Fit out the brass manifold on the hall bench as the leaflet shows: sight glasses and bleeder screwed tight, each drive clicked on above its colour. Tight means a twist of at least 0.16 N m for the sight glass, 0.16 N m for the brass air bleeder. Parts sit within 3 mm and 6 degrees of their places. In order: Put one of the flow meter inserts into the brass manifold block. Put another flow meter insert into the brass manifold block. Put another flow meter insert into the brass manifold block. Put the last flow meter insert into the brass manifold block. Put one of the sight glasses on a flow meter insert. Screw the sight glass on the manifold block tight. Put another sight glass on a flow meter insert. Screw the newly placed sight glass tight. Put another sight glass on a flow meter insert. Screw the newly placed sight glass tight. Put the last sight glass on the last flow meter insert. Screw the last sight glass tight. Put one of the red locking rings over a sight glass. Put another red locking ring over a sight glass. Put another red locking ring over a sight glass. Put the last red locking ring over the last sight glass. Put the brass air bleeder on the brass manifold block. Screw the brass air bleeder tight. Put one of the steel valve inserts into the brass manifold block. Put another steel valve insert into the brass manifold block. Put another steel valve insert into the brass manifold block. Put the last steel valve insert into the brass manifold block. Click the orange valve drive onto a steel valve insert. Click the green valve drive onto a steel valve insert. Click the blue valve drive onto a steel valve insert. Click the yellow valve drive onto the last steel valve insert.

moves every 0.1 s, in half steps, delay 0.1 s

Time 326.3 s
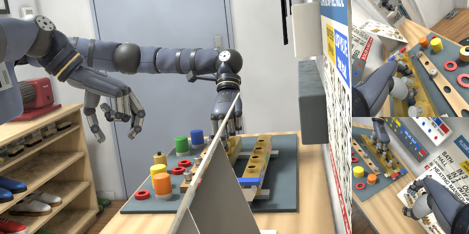C512 R467550447500600501600500509040t515519624i524574625m507574625r490540566l478539559e395500378 L520583519500600500527500596026t516475624i524434625m506433625r490458556l478458551e462526578

L501498502500416500500t499503500i500497500m500496500
L498498501497420500500t499504500i499495500m500495500r500501502l501501502
L497500500497424500500r500501504l500501503
L499500498499428498500i500497500r501503505l501502506
L499498498500430500500r500501506l500501504
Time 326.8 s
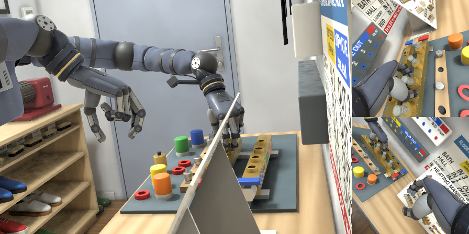C512 R467550447500600501600500509040t515519624i524574625m507574625r490540566l478539559e395501378 L521583520500600500458500591037t516479624i523427625m506427625r490459558l478459552e458524598

L499498498498430501500l500500502
L499500498500428500500r500499503l500500502
L502500499500424500500r500500502
L502500499500416500500r500500502
L502500499500408500500l501500501
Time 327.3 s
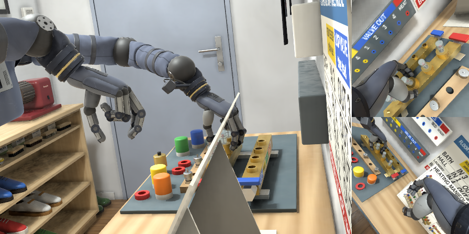C512 R467550447500600501600500509040t515519624i524574625m507574625r490540566l478539559e395501378 L520583519500600500410500544038t516480624i524426625m506426625r490460565l478460558e458522599

L502500499500404500500l501500501
L502500499501404502500e518512421
L500502500503404500500l500501501
L500500500503404500500t499499500i500501500m501501500
L497500500501416502500t499491500i500509500m501509500l500500501
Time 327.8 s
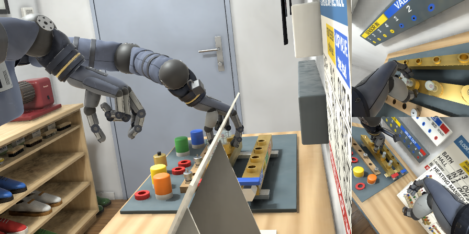C512 R467550447500600501600500509040t515519624i524574625m507574625r490540566l478539559e395501378 L521583519500600499409500458038t516480624i524426625m506426625r490460566l479461559e461526582

L496500498501434502500t500497500i500501500m500501500e502502430
L497502500501462502500t501492499i499503500m500504499r500500498l500500499
L500500503t501489497i499504499m499505498r500500497l501500497
L500500503501514502500t501485496i499508498m500508497r500500497
L500500503501538502500r500500497l501499497
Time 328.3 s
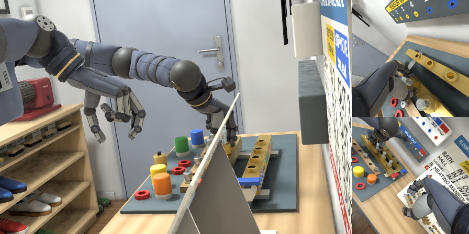C512 R467550447500600501600500509040t515519624i524574625m507574625r490540566l478539559e395501378 L520583519500600500439500421026t515473624i523432625m506431625r490460564l479461558e462528568

L500500503500564500500m500507498r500500497
L501500504500588500500r500500497l500500498e495486589
L501500504500602500500r500500497l500500498
L501500504500606500500l500499498
L502500503498608501500t498487496r500499497l500499498e482482582
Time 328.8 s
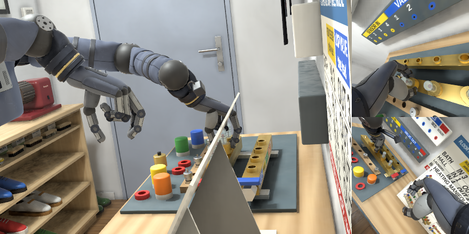C512 R467550447500600501600499509040t515519624i524574625m507574625r490540566l478539559e395501378 L520583519500600500404500473024t517473624i523434624m506433625r490460560l479460554e461526585

L502500503498608501500
L502500503499598498500t497487497i500503500l500499498e489472546
L502500503499582498500r500499499
L504500502497570500500
L504500502497568500500
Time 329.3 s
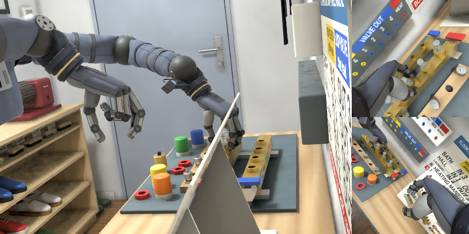C512 R467550447500600501600499509040t515519624i524574625m507574625r490540566l478539559e395500378 L520583519500600501421499561024t517473624i523434625m506433625r490459557l478459551e458520600

L504500502499568498500t496486496r499499499
L504500502500566500500
L504500502498568501500
L506500501497578500500e511534442
L506500501499582498500t495487496r500499500
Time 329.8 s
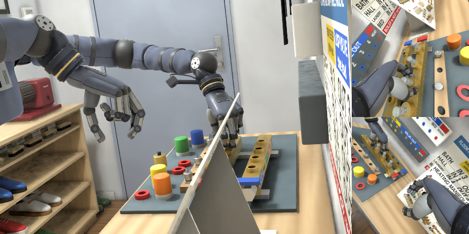C512 R466550447500600501600499509040t515519624i524574625m507574625r490540566l478539559e395501378 L520583519499600501472499596024t517472624i524434625m506433625r490458556l478458551e459524595

L504500499499574498500
L504500499500562500500
L504500499500538500500
hold
L503500498
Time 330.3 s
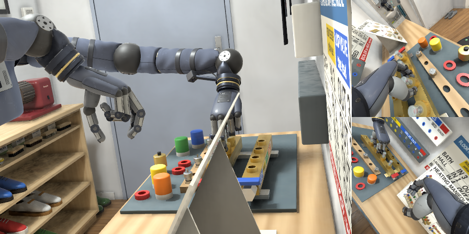C512 R467550447500600501600499509040t515519624i524574625m507574625r490540566l478539559e395501378 L520583520500600500531500595024t517472624i524433625m506432625r490457556l478458551e462526576

Lt494488497i499504499
Lt495490497m500506498
L505500496500492500500t498496499i500502499m500502499
L505500496500480500500t501500500i500499500m500499500
L504500499499454498500t501501500i500498500m500498500
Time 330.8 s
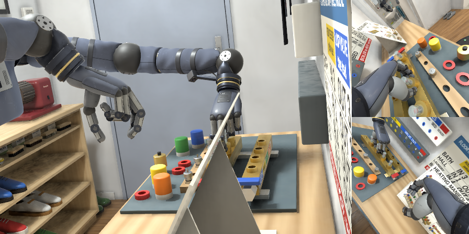C512 R466550447500600501600499509040t515519624i524574625m507574625r490540566l478539559e395501378 L520583520500600501530499595025t516473624i524434625m507432625r490457556l478458551e462526576

L504500499499426498500t500502500i500496500m500497500
L500500500499416498500t499503500i500496500m500496500
L497500500497420500500t500503500
L496498498497424500500e487482550
L499498498500426500500t500502500i500498500r500501502l500501501e491482534
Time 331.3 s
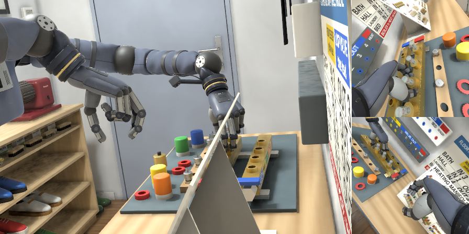C512 R467550447500600501600500509040t515519624i524574625m507574625r490540566l478539559e395501378 L521584520500600501468499595034t516477624i524428625m507427625r490457556l478458551e457528596

L499498498500428500500t499502500r500502506l501502505
L500502500498426501500r500501504l500501504
L501500502498422501500r500503504l500501502
L500500500500418500500r500502504l500500502
L502498499502412499500
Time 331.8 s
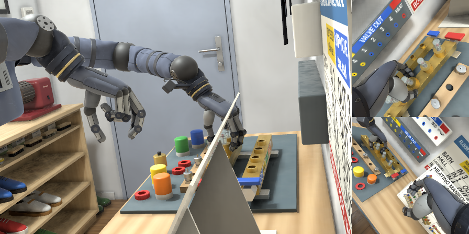C512 R467550447500600501600500509040t515519624i524574625m507574625r490540566l478539559e395501378 L520584520499600500414499551037t516479624i524426625m507427625r490459561l478460555e456526600

L500500497502406499500
L502502499500404500500r500499502l501500502
L502500499500402500500e516512418
L500502500501402502500
L498500501502408503500t499495500i500504500m500504500l500501501
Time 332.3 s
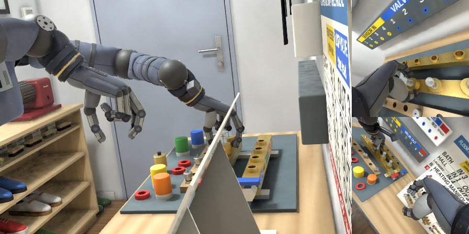C512 R467550447500600501600500509040t515519624i524574625m507574625r490540566l478539559e395501378 L521583519500600499406500466038t516479624i524426625m507427625r490460566l479460558e460530584

L497502500502426503500t499489500i500511500m500511500
L497502500503448500500t500496500i500502500m500502500
Lt502493498i499500499m500500499r500500497l501499498
L500502503501502502500t503488497i499501499m499502498e503492500
L501502502501526502500r500500497l501499497
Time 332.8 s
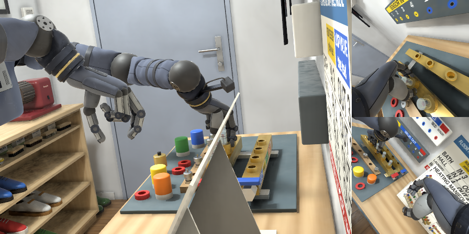C512 R467550447500600501600500509040t515519624i524574625m507574625r490540566l478539559e395501378 L520583519501600500440500420029t514475624i524431625m507431625r490460565l479461559e461532567

L502500503500550500500t502487497i500505499m500506499r500500497
L502500503498576501500r500500497l500500498
L502500503498596501500t501487497i500505499r500500497l500500498e492488596
L502500503500606500500t501486497r500500497l500500498
L501500502500608500500l500499498
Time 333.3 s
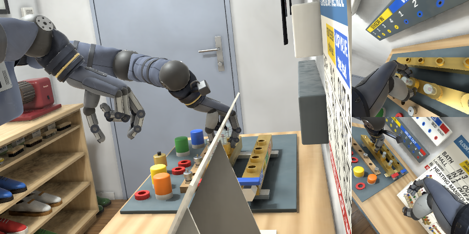C512 R466550447500600501600500509040t515519624i524574625m507574625r490540566l478539559e395501378 L520583519500600500407500463025t515474624i524433624m506433625r490460561l479460555e460530583

L501502502500608500500t499486496m500503499r500499497l500499498e483480573
L501502502498604501500e489468556
L501502502498590501500
L503502500497578500500i499504499r500499499l500499499
L503500500497572500500
